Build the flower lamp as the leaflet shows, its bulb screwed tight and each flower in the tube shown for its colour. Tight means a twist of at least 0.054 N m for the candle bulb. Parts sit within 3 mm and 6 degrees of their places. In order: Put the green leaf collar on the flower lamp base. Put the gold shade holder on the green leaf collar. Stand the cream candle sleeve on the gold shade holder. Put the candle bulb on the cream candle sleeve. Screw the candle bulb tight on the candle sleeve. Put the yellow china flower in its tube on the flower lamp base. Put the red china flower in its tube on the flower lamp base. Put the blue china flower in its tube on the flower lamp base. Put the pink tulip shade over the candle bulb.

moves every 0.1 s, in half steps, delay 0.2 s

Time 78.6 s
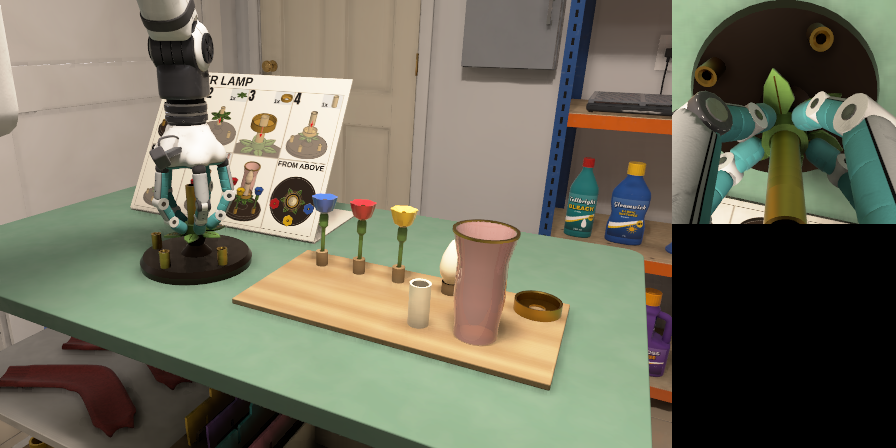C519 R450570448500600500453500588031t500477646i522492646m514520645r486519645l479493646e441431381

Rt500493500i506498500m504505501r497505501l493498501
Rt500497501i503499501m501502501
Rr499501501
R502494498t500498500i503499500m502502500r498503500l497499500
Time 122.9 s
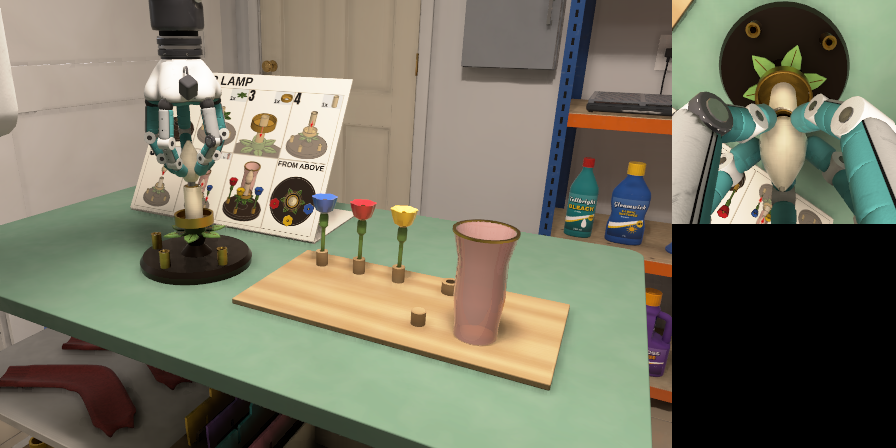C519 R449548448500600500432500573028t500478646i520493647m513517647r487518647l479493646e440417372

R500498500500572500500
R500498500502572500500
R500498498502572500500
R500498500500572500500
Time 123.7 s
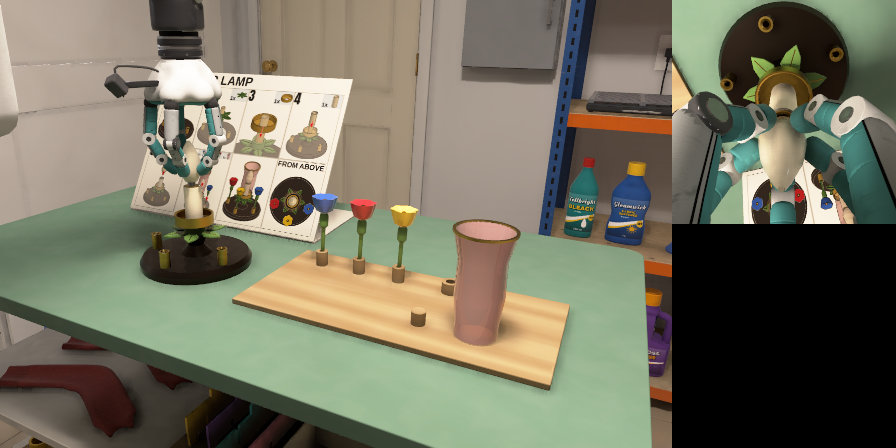C519 R449548448500600500533500594028t500478646i520494646m512517647r486518647l478493646e440417373

R500498500500570500500
R500500498502570500500
R500498498502570500500
R500498500500572502500i491501497m495491496r507492496
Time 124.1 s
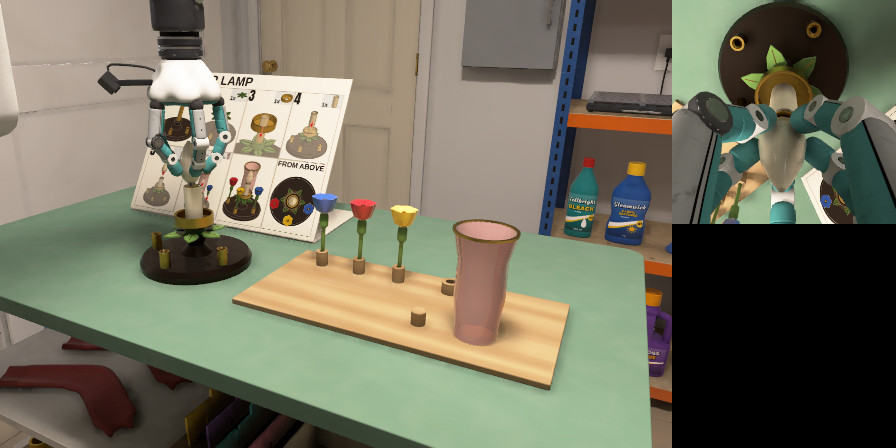C519 R449548448500600500577500564028t500478646i520494646m512517647r486518647l478493646e440417373

R500500500500572502500
R500498500502570500500
R500498498502570500500
R500500500500572500500
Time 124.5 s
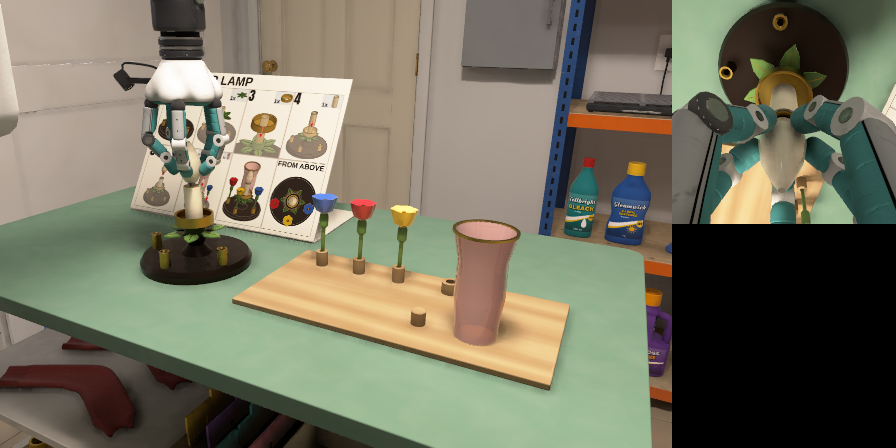C519 R449548448500600500598500522028t500478646i520494647m512517647r486518647l478493646e440417373

R500500500500572500500
R500498500502570500500
R500498500502570500500
R500498500502572502500
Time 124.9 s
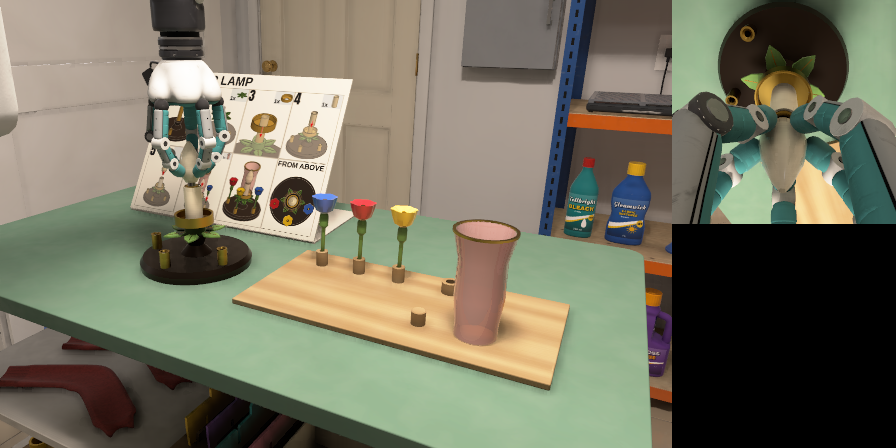C519 R449548448500600500593500463028t500478646i520494647m512518648r486519647l478493646e440417373

R500498500500572502500
R500498500500570500500
R500498500502570500500
R500498500502572500500
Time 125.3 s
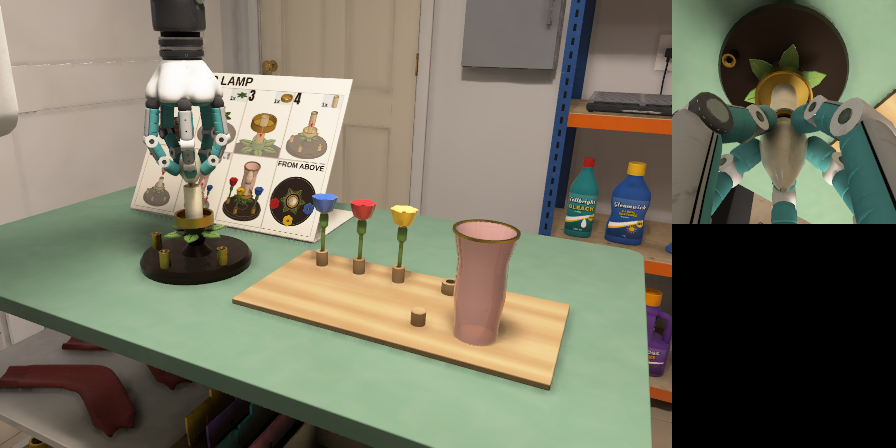C519 R450548448500600500561500420028t500479646i520494647m512518648r486519648l478494646e440417373

R500498500502572500500
R500498500500560500500t500507497i491501496m493490495r506490495
R500498500500532502500
hold
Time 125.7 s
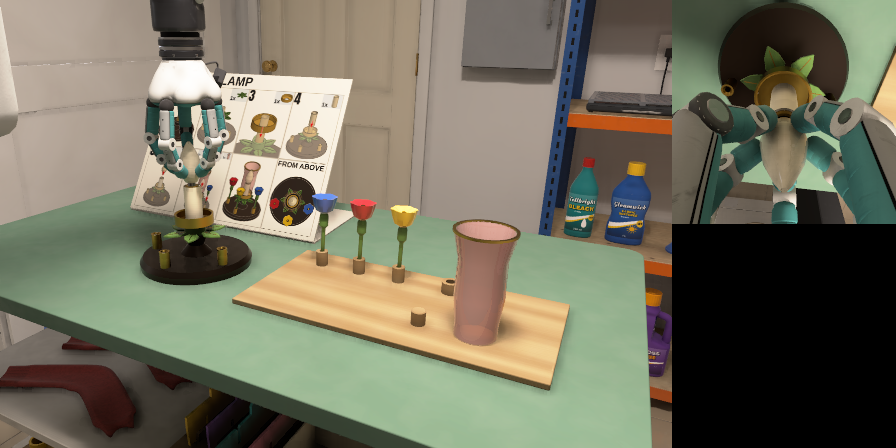C519 R450548448501600500514500401028t500479646i520494647m513518648r487519647l479494646e440417373

R500498500502500500500
hold
hold
R502498498500500500500
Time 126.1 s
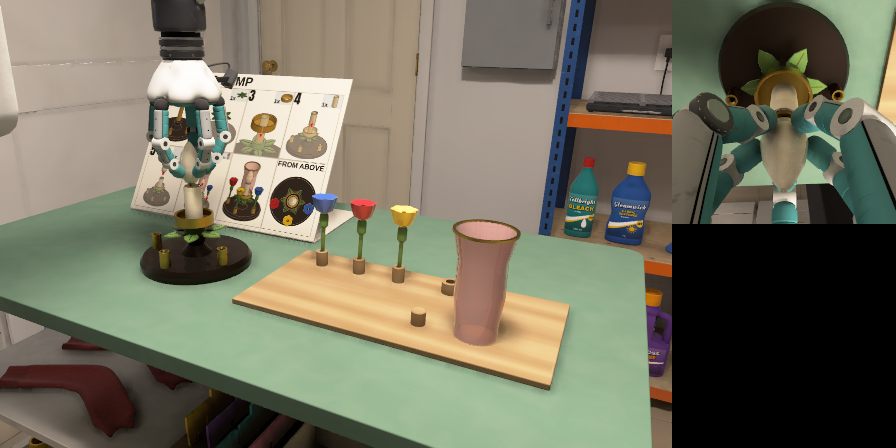C519 R450548448500600500510500400028t500479646i520494647m513518648r487519647l479494646e440417373

hold
hold
hold
R502498498500500500500
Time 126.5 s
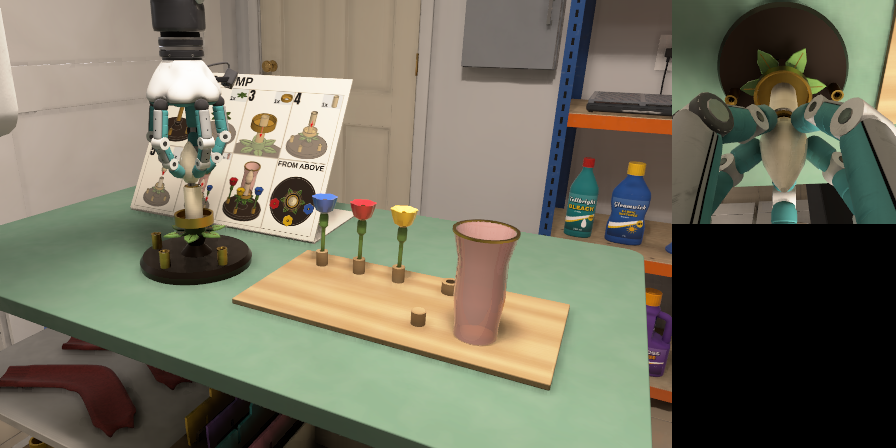C519 R450548448501600499509499400028t500478646i520494647m513517648r487519647l479494646e440417373

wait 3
Rt500505498i492501497m494492495r505492496l507502497
Rt500502499i497501499m498497498r502497498l503501499
Rt500499500i501500500m501500500r500501500l499500500
Rm501500500
Rt500499500i501499500m501501500r500501500
Rt500499500i501499500r499500500l499500500
Rt500497500i503499500m501502500r498502500l498499500
R500498496t500495499i506498499m503504499r497504499l495498499
Rt500496500i505498499m503504499r498503499l495498500
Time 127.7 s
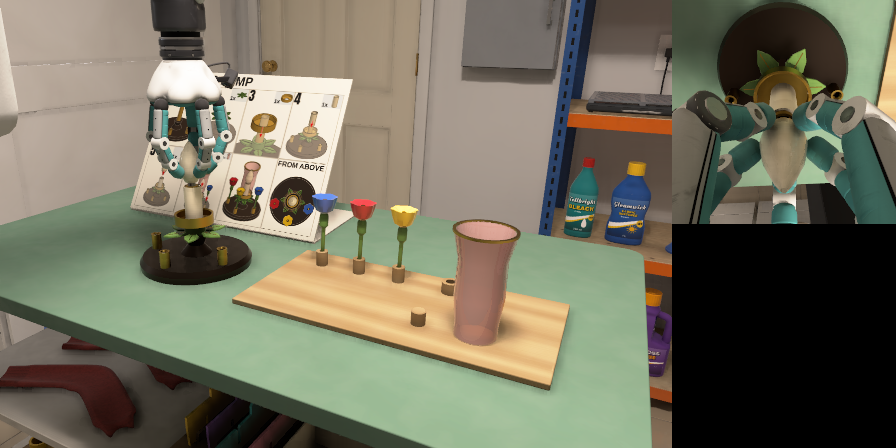C519 R450548448501600499509499400033t500476647i522493647m514519648r485521648l476493647e440417373

Rr499501499l497499500
R502498498502496500500i501499500l500499500
R500498498502466502500l501500500
R500498500502432502500
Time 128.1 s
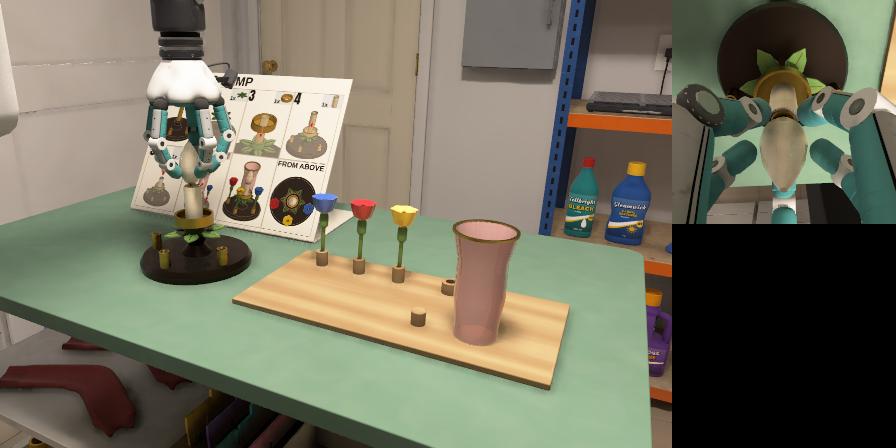C519 R450548448501600499510499400041t500472647i527492646m517523647r483523647l472492646e440417373

R500498500500414500500m500499500
R500498498500406500500
R500498498500398500500
R502496498500396500500
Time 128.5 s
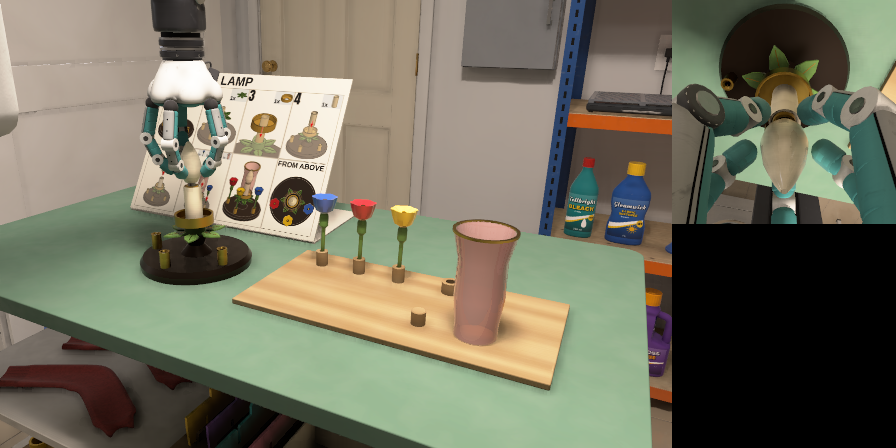C519 R449548448500600500565500424041t500472647i527491647m517523647r483523647l473491646e440417373

R502496498500394500500
R502498496500394500500
R502498496500396500500
R502498496500396500500
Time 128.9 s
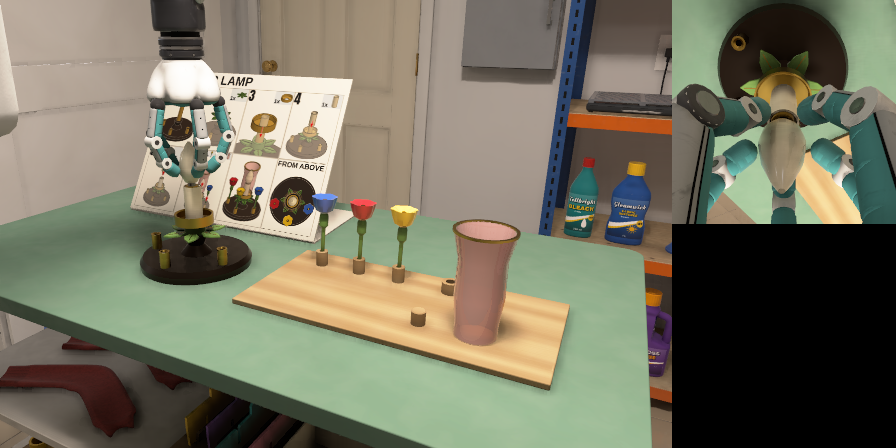C519 R450548448500600500600500493041t500472647i527491647m517522647r483523647l473491646e440417373

R502498496500394500500
R502498498500394500500
R500496498500396500500
R500496496500396500500
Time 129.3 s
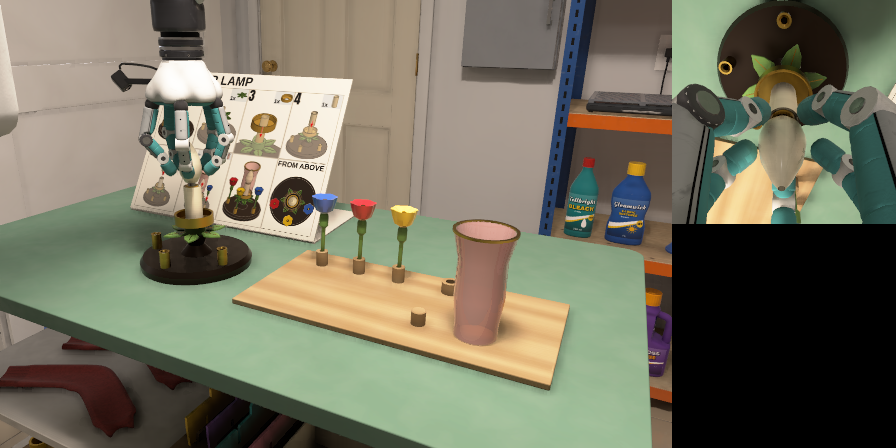C519 R450548448500600500581500559041t500472647i527491647m517522647r483523647l473491646e440417373

R500498496500394500500
R500500498500394500500
R500500498500396500500
R500498498500396500500
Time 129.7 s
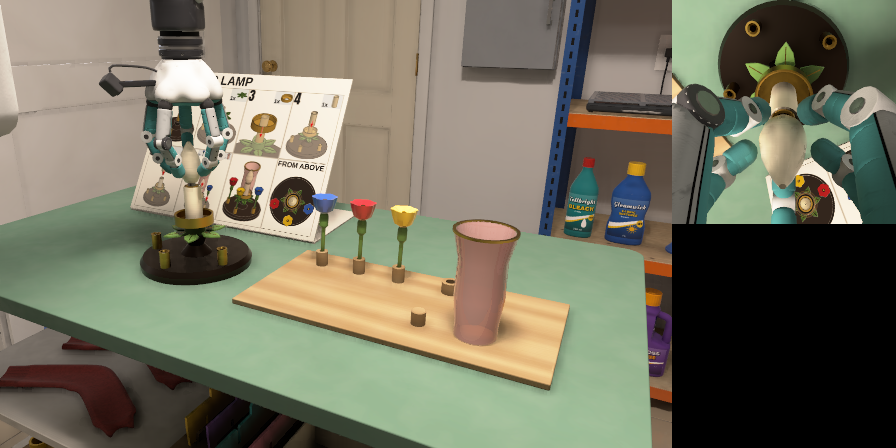C519 R450548448500600500515500599041t500472647i527491647m517522647r483523647l473491646e440417373

R500498498500394500500
R500498498500394500500
R502498498500396500500
R502498498500396500500
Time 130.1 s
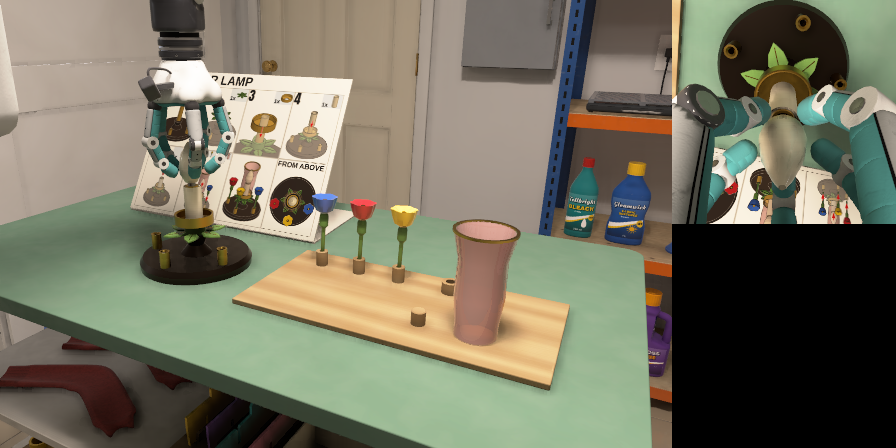C519 R449548448500600500440500580041t500472647i527491647m517522647r483523647l473491646e440417373

R502498498500396500500
R502496498500394500500
R502498498500394500500
R502498498502396500500
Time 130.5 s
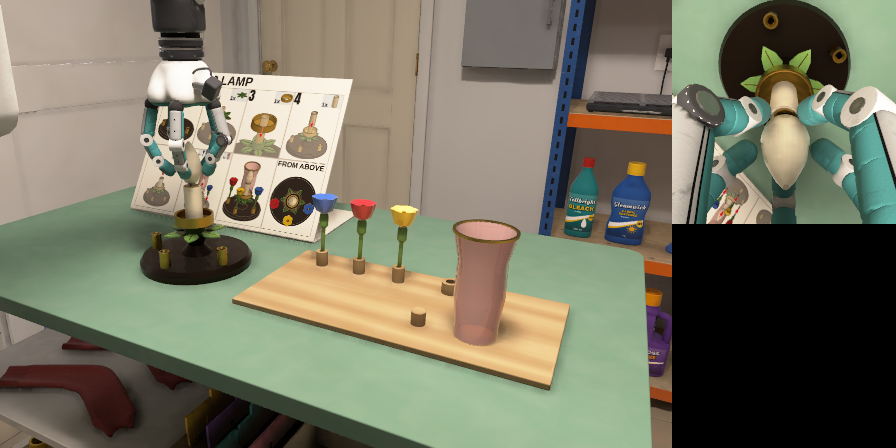C519 R450548448500600500400500503041t500472647i527491647m517522647r483523647l473491646e440417373

R500498496502396500500
R500496496500394500500
R500498496500394498500
R502498498500402500500
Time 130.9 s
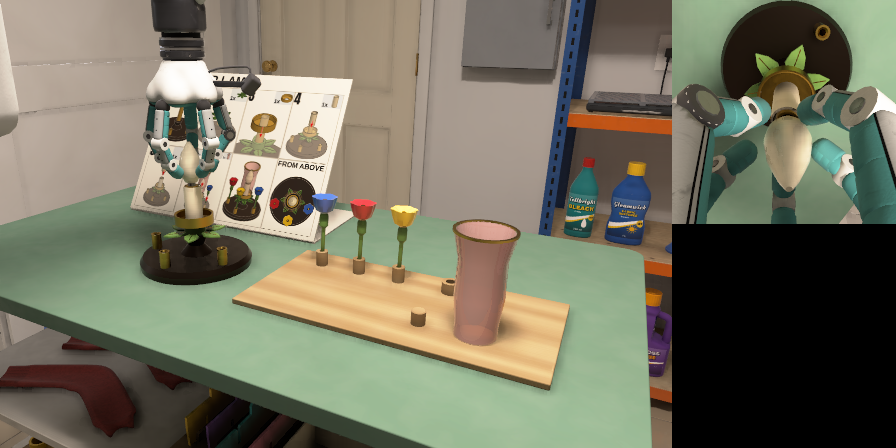C519 R449548448500600500421500438041t500472647i527491647m517522647r483523647l473491646e440417373

R502498498500440500500
R502498498500480500500
R500498496
hold
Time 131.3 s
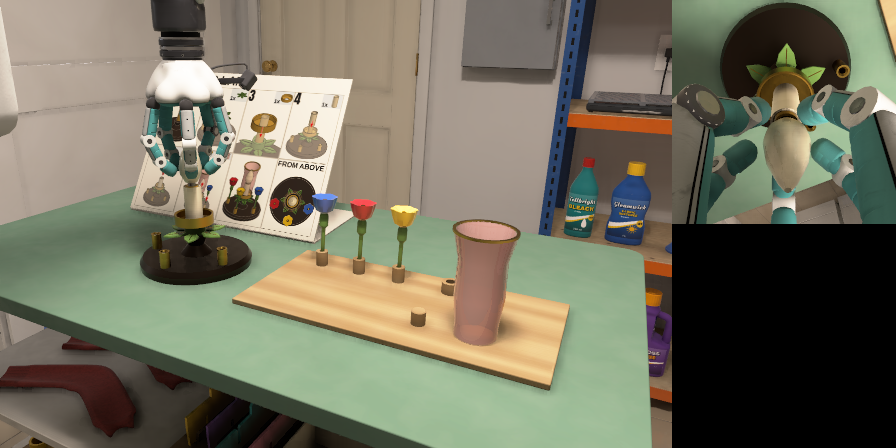C519 R450548448500600500467500406041t500472647i527491647m517522647r483523647l473491646e440417373

R500498496502500500500
hold
Rt500504500i497501500m497497500r502497500l502501501
Rt500505500i495502500m496496500r503496500l504501501
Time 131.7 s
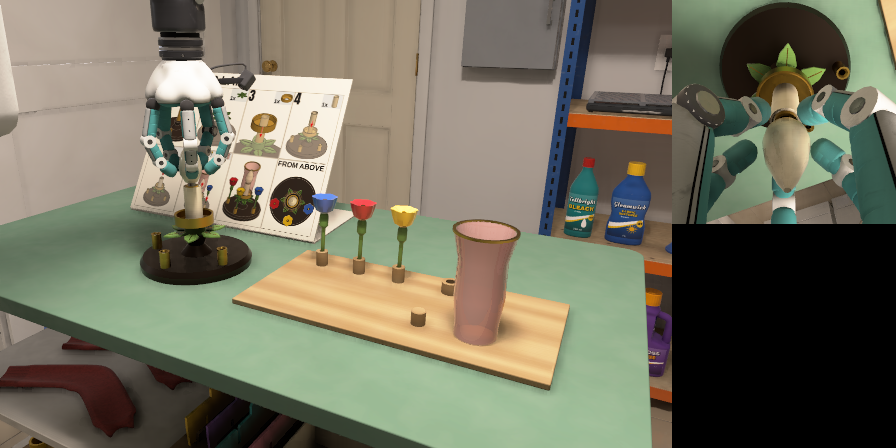C519 R449548448500600500467500405041t500472647i527491647m517522647r483523647l473491646e440417373

Rt500505500m496495500r503496500l504501500
Rt500505500i495502500m496495500r503496500l506502500
Rt500505500i495502500m499499499r503496500l506502500
Rt500505500i499500500r503496500
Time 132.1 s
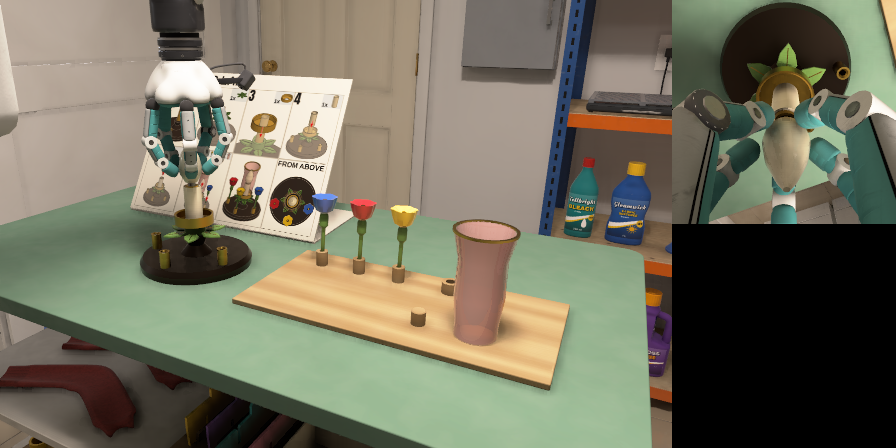C519 R449548448500600500467501406031t500477647i523493647m514519648r486519647l477493647e440417373

Rt500501499i498501499m498496498r501499499l502501499
R500498498t500504497i493502496m494491496r504495496l506502496
Rt500503498r503495497l505501497
Ri494502497m495493497r503496498
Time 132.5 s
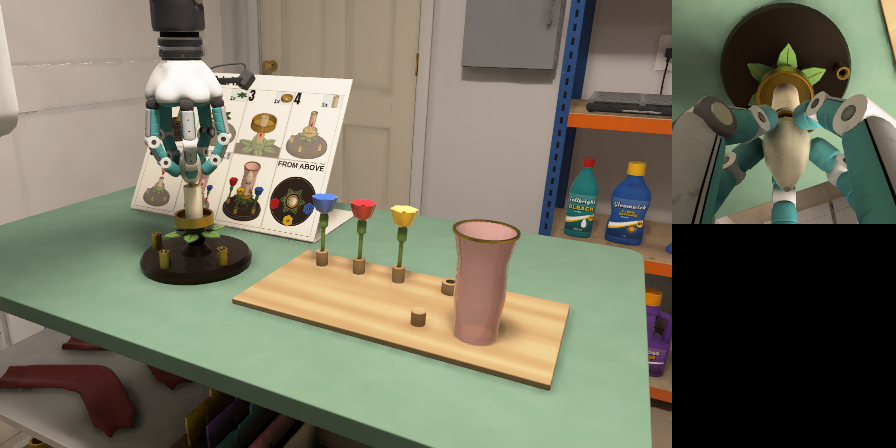C519 R449548448500600500467500406028t500479647i522493647m514519647r487518646l480494647e440417373

R502496498500524500500
R502496498500566500500
R502496498500594500500
R500496498500604500500
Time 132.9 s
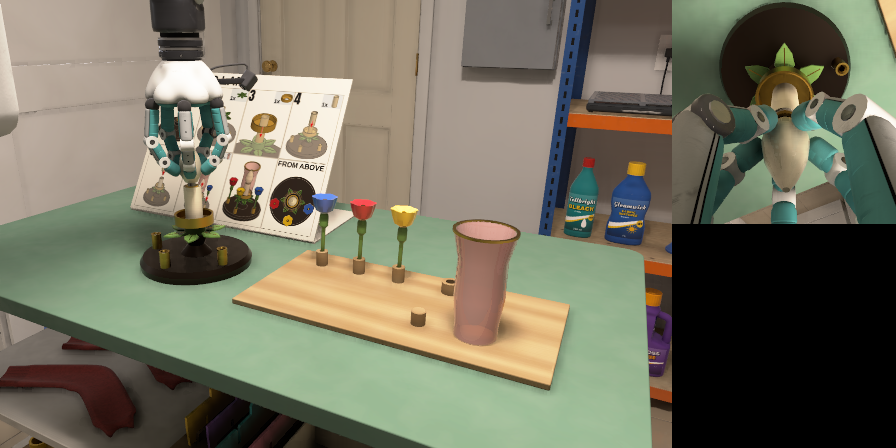C519 R450548448500600500439500421028t500479647i522493647m514519647r487518647l480493647e440417373

R500496498502606500500t500504498m495493497r503496498
R500496498502606500500
R500496498500604502500t500505498i494504498
R500496500500604502500
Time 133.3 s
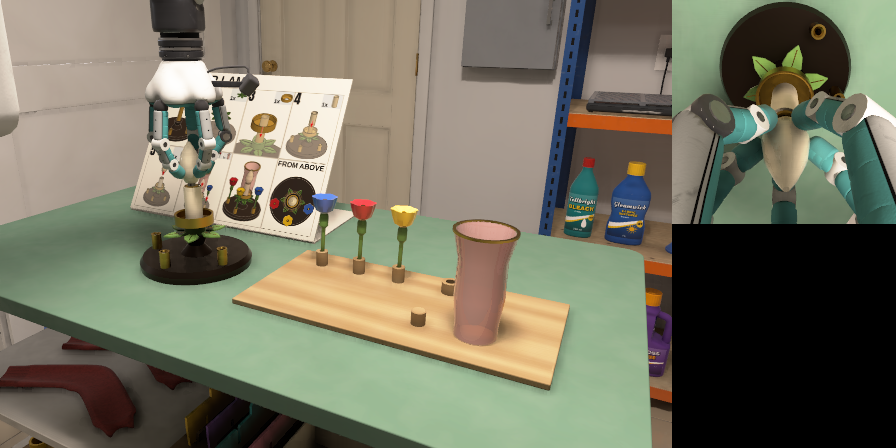C519 R450548448500600500401500488028t500478647i522492647m514518648r488517646l480493647e440417373

R498498500500606500500
R498498500500606500500
R500498500502604500500
R500498502502604500500
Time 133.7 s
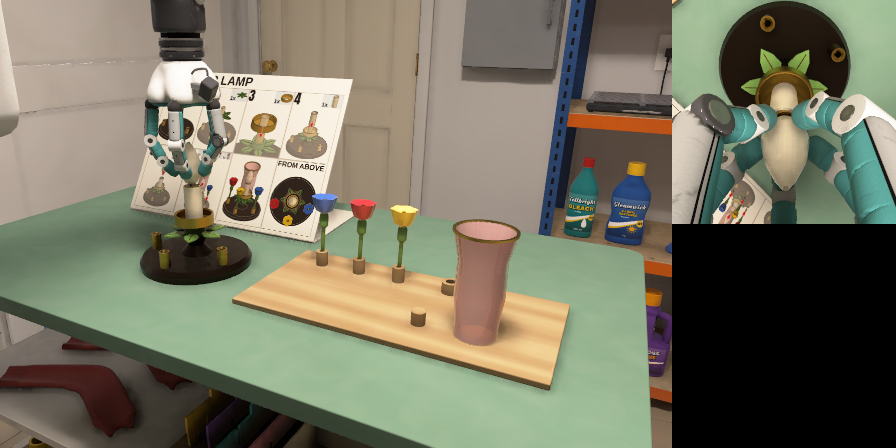C519 R450549448500600500422500563027t500478647i522492647m514518648r487517646l480492647e440417373

R500498502500606500500
R500498502500606500500
R500498502502604500500i493504496l505503497
R500498500502604500500
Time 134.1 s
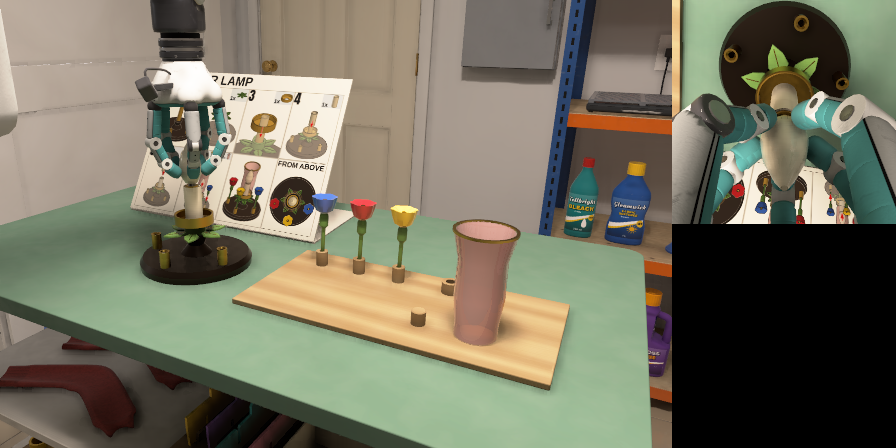C519 R450549448500600499481501598027t500478647i522492647m513517647r487516646l480492647e440418373

R500498500502606500500
R500498502502606500500
R500496502502606500500
R500496502502604502500
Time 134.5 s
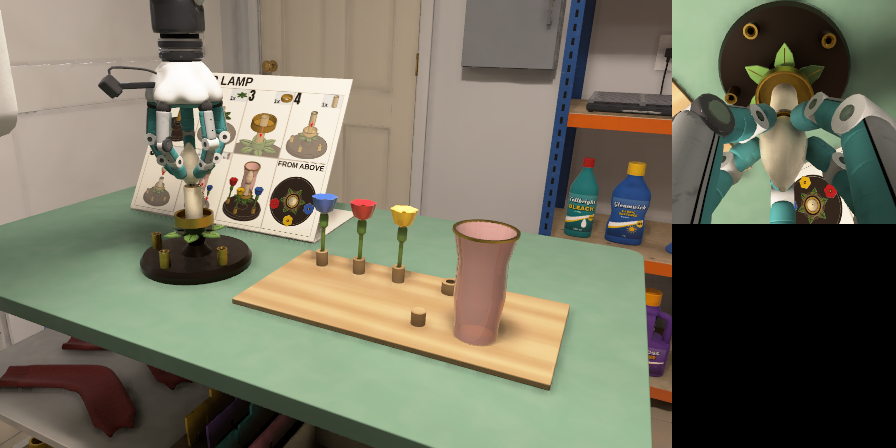C519 R449549448500600500556500583027t500478647i521492647m512518647r486516646l479492647e440417373

R500498502502604502500
R500498500502606500500t500506497i495503498m498494497l507504497
R500496500502606500500
R500496500502604500500
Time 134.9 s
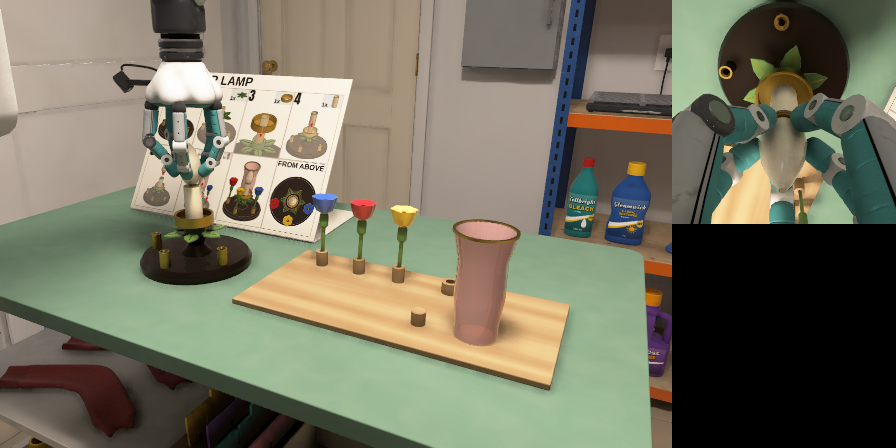C519 R449549448500600500598500517027t500478647i521493646m512518647r486517647l478493647e440417373

R502496500500604500500
R502496500500606500500
R502498500502606500500
R502498498502606500500
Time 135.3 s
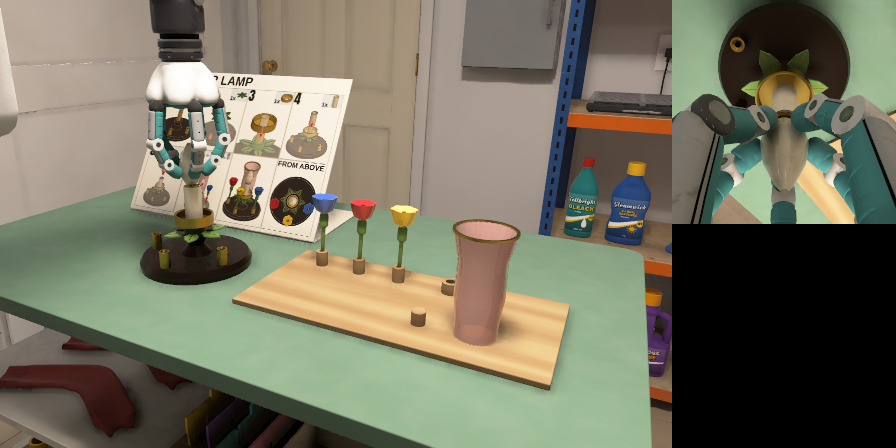C519 R449549448500600499581499442028t500479647i521493647m513519648r487518647l479494647e440418373

R502496498502606500500
R502498498502594500500
R502498498500556500500
hold
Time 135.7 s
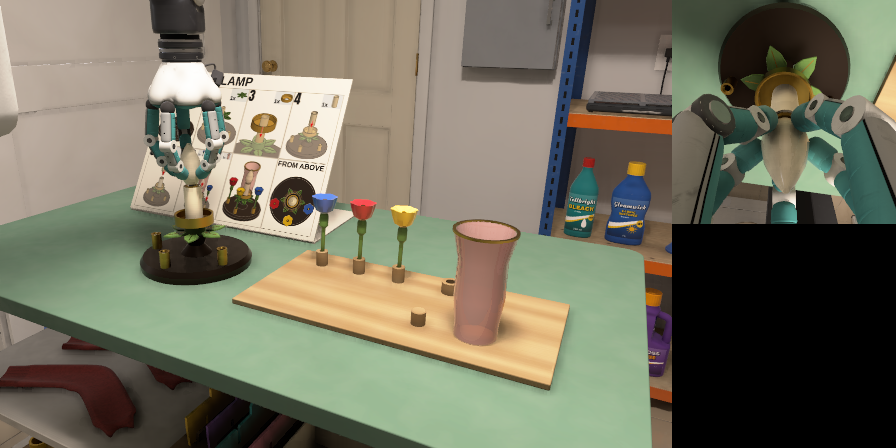C519 R449549448500600500514500401028t500479647i521493647m513519648r487518647l479494647e440417373

Rt500504498i495502498l505501498
R500496498502500500500
hold
hold
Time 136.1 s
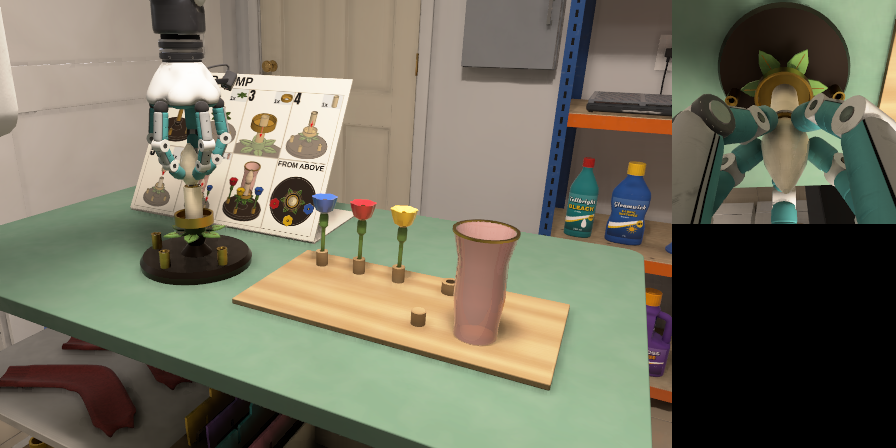C519 R449549448500600500510500401028t500479647i521493647m513519648r487518647l479494647e440417373

Rt500503498i497502498m498495498r502497498l504501498
Rt500501500i499501500m499499500r501499500l501500500
Rt500499500i501500500m500501500r500501500l499500500
R502498498r499501500
Rt500499500m501500500l499500500
R502498496t500499500i501499500m501500500r499501500l499499500
Rt500496500i503499500m502502500r498503500l497499500
Rt500495500i505498500m503504499r497504500l495498500
Rt500495500m502503499r498503500l496498500
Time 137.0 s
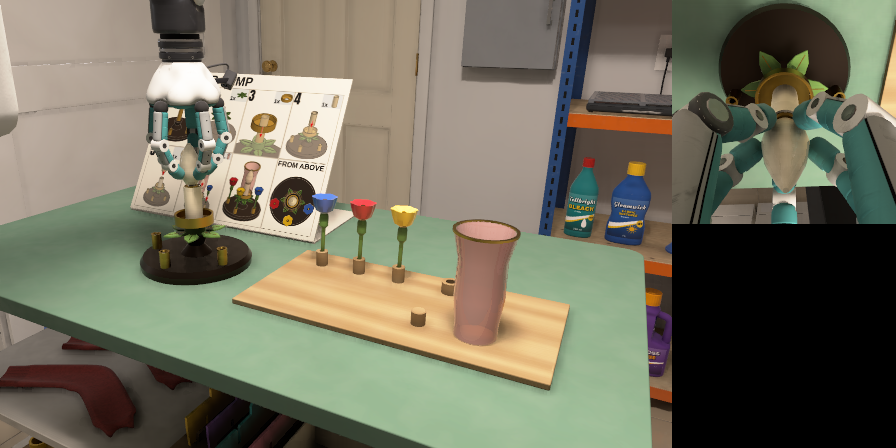C519 R450549448500600500510500401033t500477647i523492647m515521648r486520647l477493647e440417373

Ri502499500
hold
Rm500500499
R500498498500490500500
R500498498500452500500
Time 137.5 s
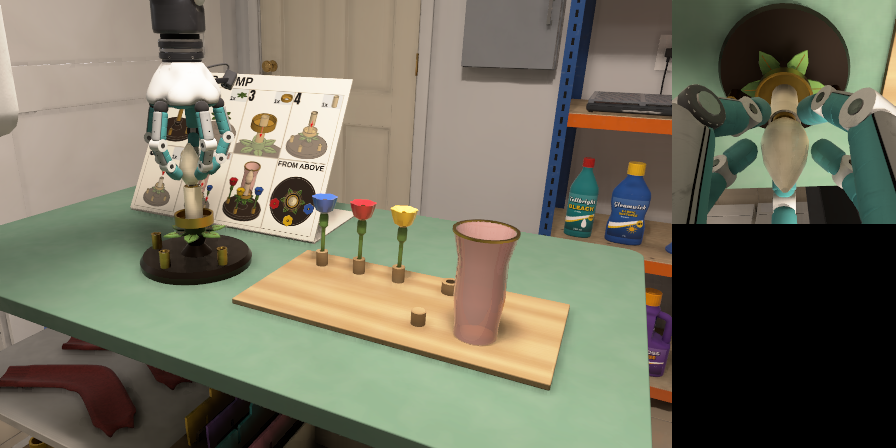C519 R450549448500600500510500401041t500472647i527491647m517523647r484523647l473491647e440417373

R500498498500414500500i500500499
R502500498500398500500
R502500498500394500500
R502498498500394500500
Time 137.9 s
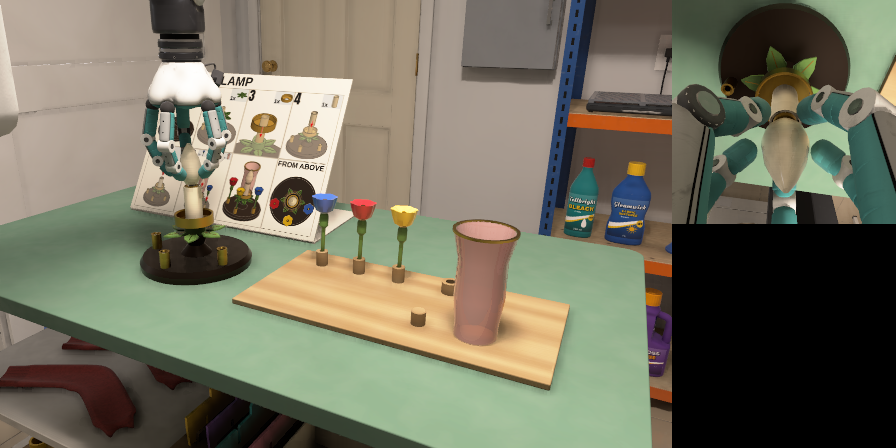C519 R449549448500600500560500420041t500472647i527491647m517523646r484523647l473491647e440417373

R500498498500396500500
R500498498500396500500
R500498498500394500500
R502496498500394500500
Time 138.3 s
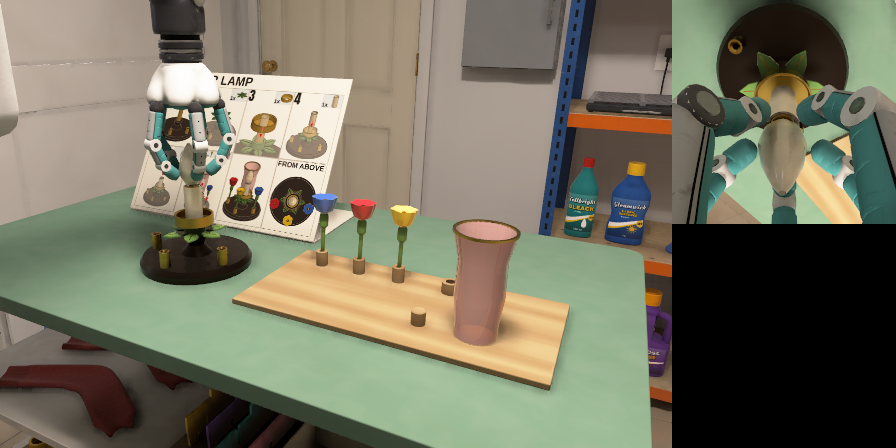C519 R449549448500600500597500477041t500472647i527491646m517523646r484523647l473491647e440418373

R502496496500396500500
R502496496500396500500
R502498496500394500500
R502498498500394500500
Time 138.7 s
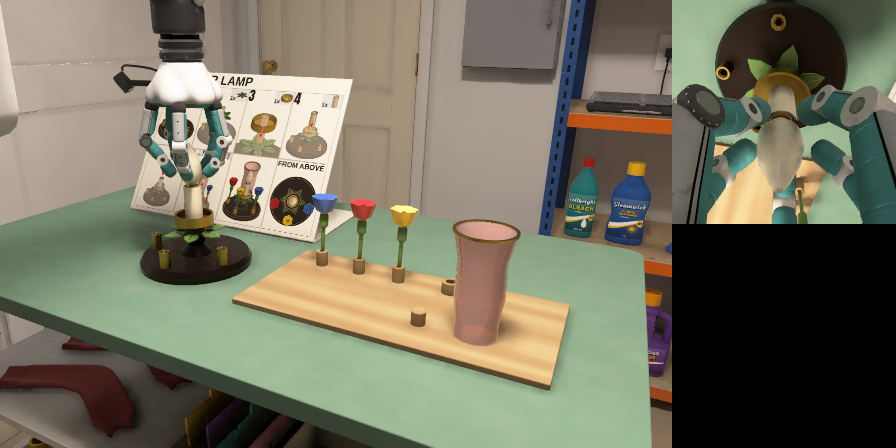C519 R449549448500600500585500553041t500472647i527491646m517523646r484523647l473491647e440417373

R502498496500396500500
R502498496500396500500
R500498498500394500500
R500498498500394500500
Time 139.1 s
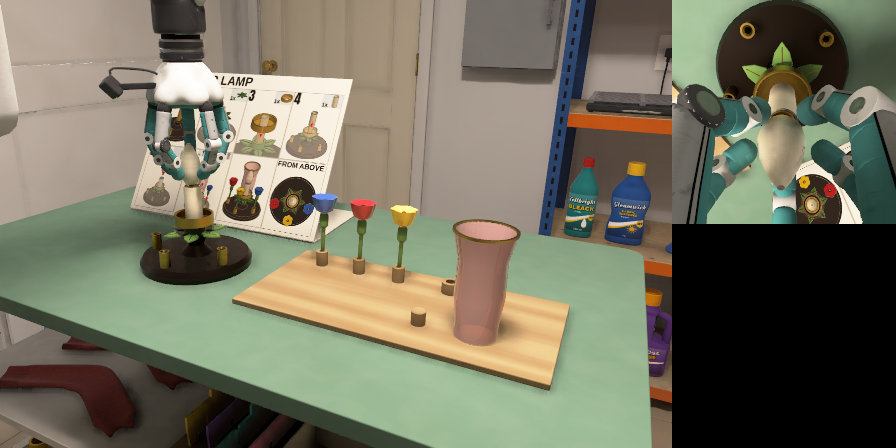C519 R450549448500600500521500598041t500472647i527491646m517523646r484523647l473491647e440417373

R500498496500396500500
R502498496500396500500
R502498498500394498500
R502500498500394498500
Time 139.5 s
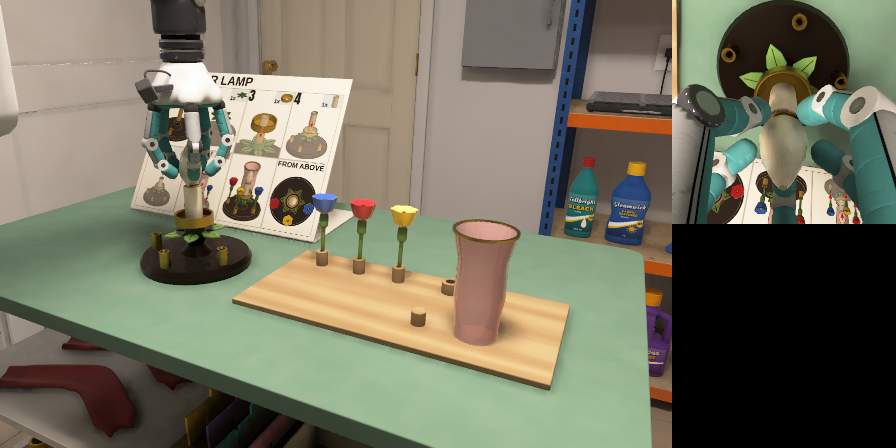C519 R450549448500600500445500583041t500472647i527491646m517523646r484523647l473491647e440417373

R500500498500396500500
R500498498500396500500
R500496496500394500500
R500496496500394500500
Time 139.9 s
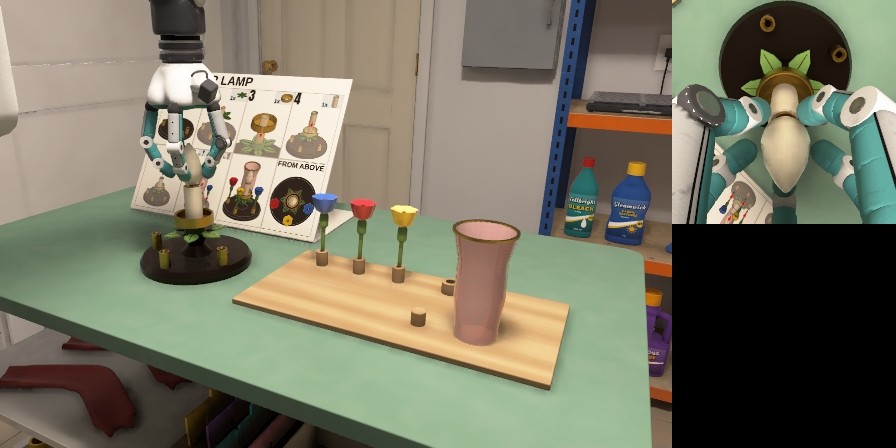C519 R450549448500600500400500509041t500472647i527491646m517523646r484523647l473491647e440418373

R502498498500396500500
R502498498500396500500
R502498498500396500500
R500496498500396500500
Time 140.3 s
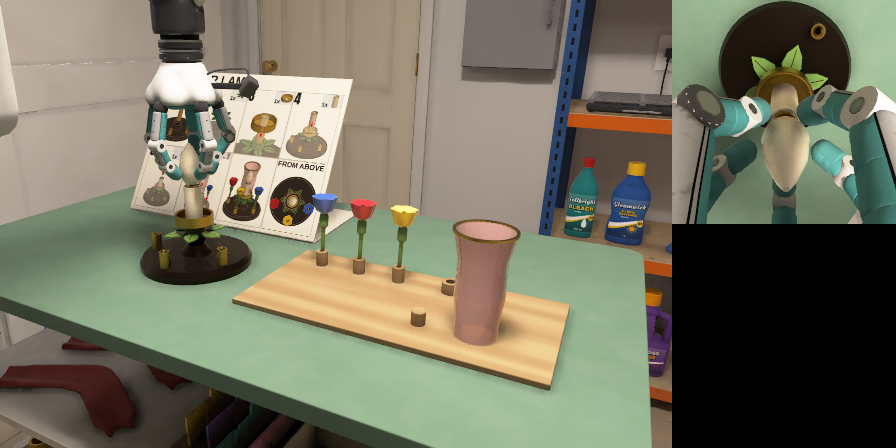C519 R450549448500600500418500443041t500472647i527491646m517523646r484523647l473491647e440418373

R500498498500426500500
R502498498502468500500
hold
hold
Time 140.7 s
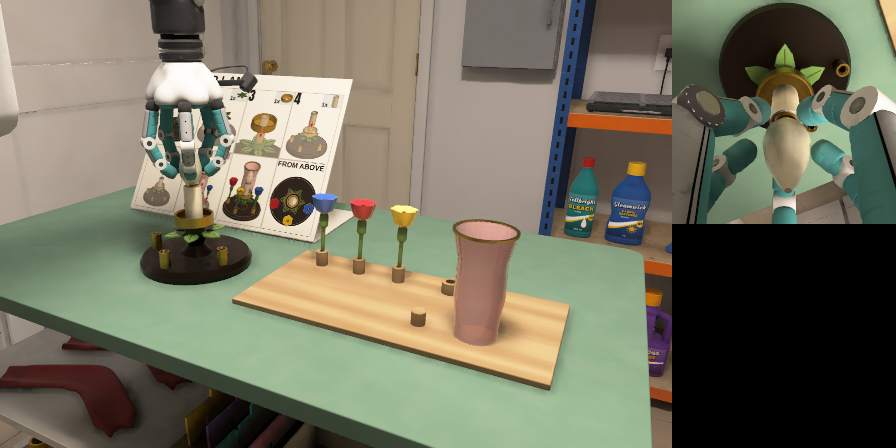C519 R449549448501600500467500406041t500472647i527491646m517523646r484523647l473491647e440418373

hold
hold
R500498496
R498496496
hold
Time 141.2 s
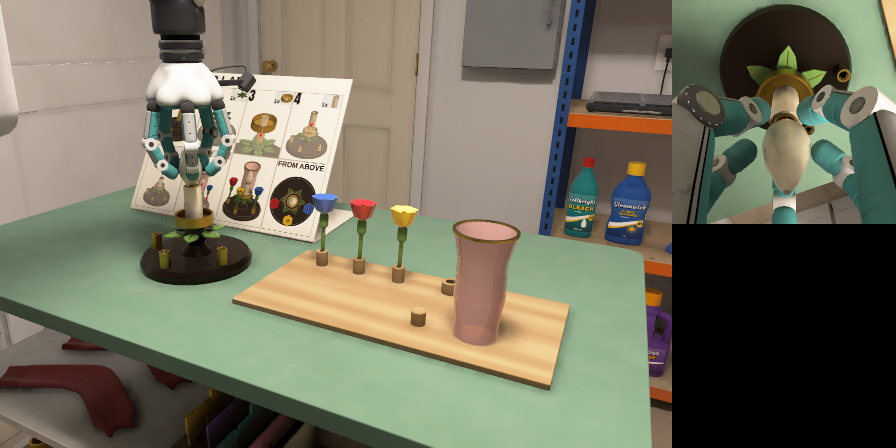C519 R450549448501600501467501405041t500472647i527491646m517523646r484523647l473491647e440417373

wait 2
Rt500503500i498501501m499499501r502497500l503501500
Rt500505500i496502501m498497501r503495500l506502500
Rt500505500i496502500m497496500
Rt500505500i494502500m497495500r503495500l506502500
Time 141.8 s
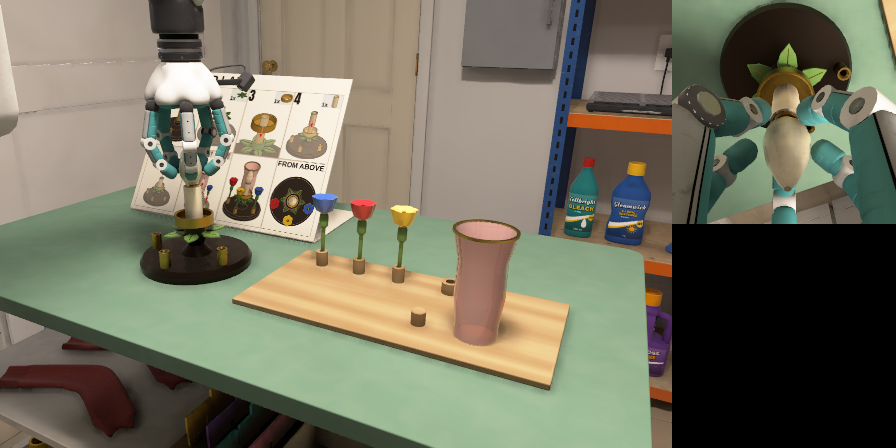C519 R449549448501600501467501405035t500475647i525492647m516522647r485520647l476492647e440417373

Rt500505499i494502499m496495499r504495499l506502499
Rt500505499i499500499m500499499r501499499l506502499
Rt500502499i496501498m498497498r503496498l504501498
Rt500504498i492502496m496494496r505493496l507502496
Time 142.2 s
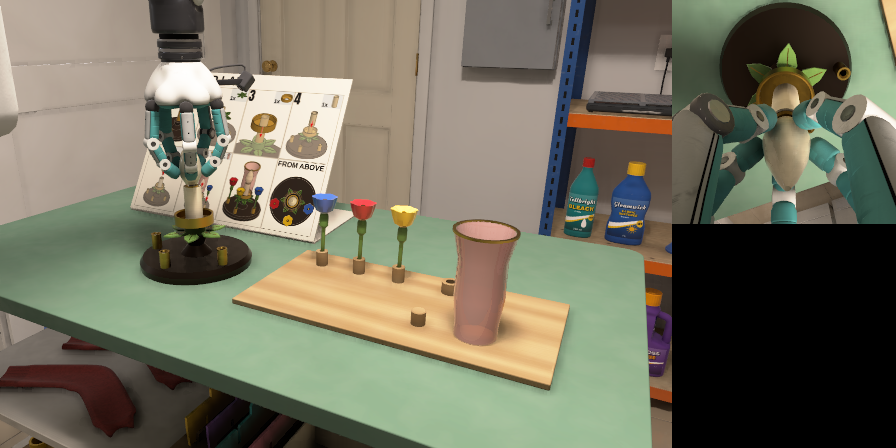C519 R449549448501600501467501405030t500479647i523493647m515520647r487519647l480494648e440417373

R502498498500514502500t500503498i493502497m496494497r504494497l505502497
R502498498500552502500
R502498498500588500500i494503498
R502498498500604500500m496495498
R500498498500606500500
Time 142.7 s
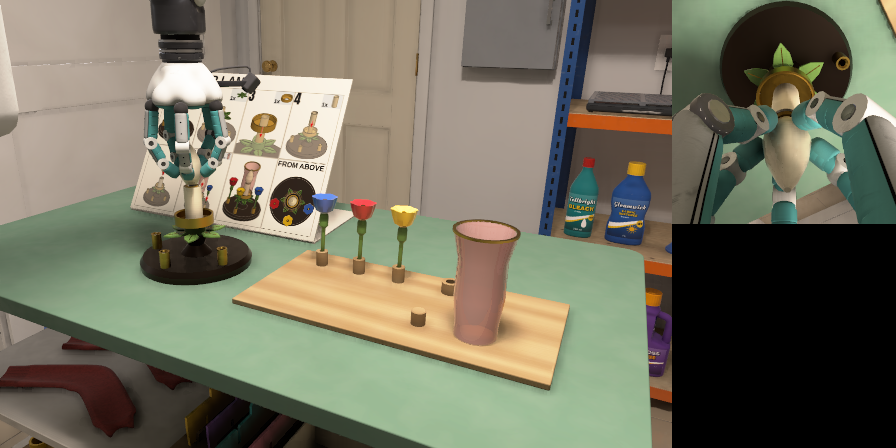C519 R449549448500600500429500430029t500479646i522493647m514519647r487518647l480494647e440417373

R500498496500604500500i493503497r504494497l506502497
R498498496500604500500
R498498498500606500500
R500498498500606500500
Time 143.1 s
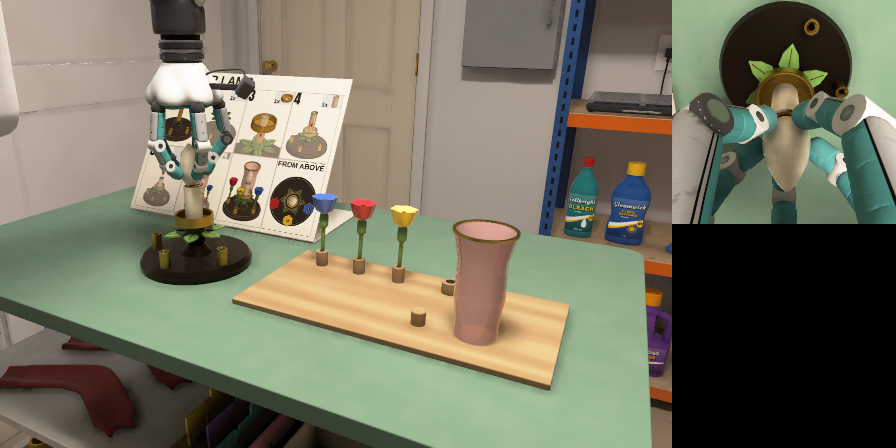C519 R450549448500600500400500492029t500478646i522492647m514519647r487518647l480493647e440417373

R500498498502604502500
R498498498502604502500
R498498498500606500500
R498498500500606500500
